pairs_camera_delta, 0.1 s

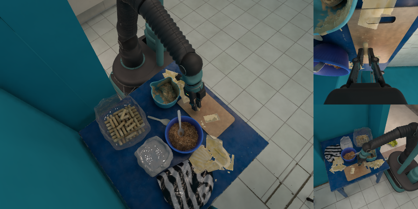R 176 6 770, 25 62 75, 76 -60 24, 12. Camera 764, -4 -41 -91

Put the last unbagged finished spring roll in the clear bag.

position x=+0 y=-2 z=-6 grip=-1
